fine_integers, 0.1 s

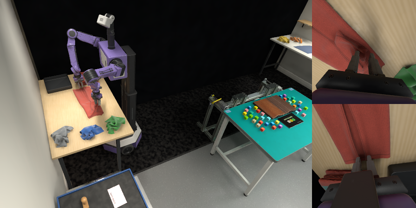R 353 -187 857, -9 0 -100, 100 0 -9, 20. L 266 150 857, 0 0 -100, -61 79 0, 30. Base. Camera 563 1729 2219, -39 -65 -65, -89 46 8
35260,-18716,85710,-21809,-21751,958,1965,26584,15023,85653,10159,-29696,3,2966,0,0,0

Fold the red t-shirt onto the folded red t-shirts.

35283,-18722,85699,-21805,-21748,956,1965,26333,14704,83743,10151,-29701,9,2966,17,0,-6
